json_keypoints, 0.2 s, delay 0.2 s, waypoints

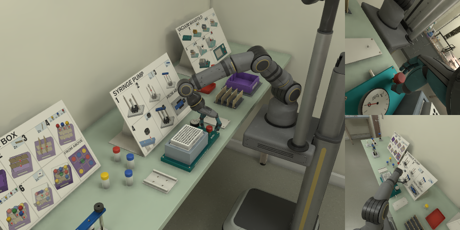R 289 307 60, 0 0 -100, -96 -29 0, 42, tips 13 12 104, 18 66 106, 3 66 106. Base. Camera -202 1471 974, 41 -72 -56, -87 -50 -1
{"arm": {"points": [288.4, 307.8, 179.5, 318.1, 316.0, 59.5, 259.1, 298.4, 59.5], "thumb": [12.8, 12.2, 104.3], "index": [18.1, 66.3, 105.5], "middle": [3.1, 66.3, 105.5]}, "base": [0.0, 0.0, 0.000]}

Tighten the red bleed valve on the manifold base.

{"arm": {"points": [288.4, 308.4, 179.6, 312.6, 314.9, 59.6, 264.5, 300.7, 59.6], "thumb": [12.8, 18.2, 104.3], "index": [18.1, 61.3, 105.5], "middle": [3.1, 60.3, 105.5]}, "base": [0.0, -0.4, 0.000]}
